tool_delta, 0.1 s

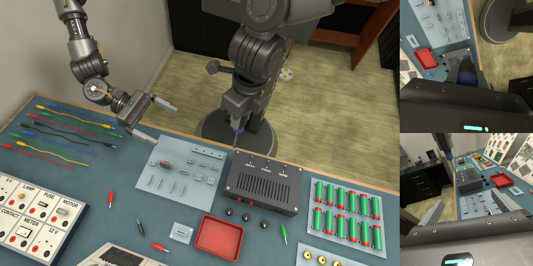R -114 555 371, 89 26 -39, -40 0 -92, 110. L 93 472 329, 0 100 0, 72 0 70, 29. Base. Camera 719, -1 85 53, 100 2 0

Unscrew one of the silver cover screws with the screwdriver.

R500500500 L494506499500500519471 B500500500
